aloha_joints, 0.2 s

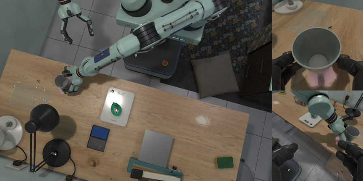R joints 24 -4 -38 142 41 53 -70, 358 -400 234, 61 42 -67, 57 -82 0, 99, tips 0 -62 177, 15 60 178, -15 60 178. L joints -44 84 2 63 -34 4 101, 610 -462 63, 37 -62 -69, -86 -51 0, 74, tips 0 49 177, 15 -47 178, -15 -47 178. Torso joints 479. Camera 696 3 1292, -12 -3 -99, -27 96 1
[-0.763, 1.462, 0.035, 1.096, -0.587, 0.071, 1.766, 0.49, 0.000, 0.049, 0.177, 0.015, -0.047, 0.178, -0.015, -0.047, 0.178, 0.418, -0.062, -0.659, 2.483, 0.719, 0.929, -1.215, 0.65, 0.000, -0.062, 0.177, 0.015, 0.060, 0.178, -0.015, 0.060, 0.178, 0.479]

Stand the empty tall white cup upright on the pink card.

[-0.779, 1.402, 0.008, 1.182, -0.565, 0.037, 1.786, 0.62, 0.000, 0.061, 0.177, 0.015, -0.059, 0.178, -0.015, -0.059, 0.178, 0.418, -0.062, -0.658, 2.483, 0.720, 0.929, -1.215, 0.65, 0.000, -0.062, 0.177, 0.015, 0.061, 0.178, -0.015, 0.060, 0.178, 0.479]
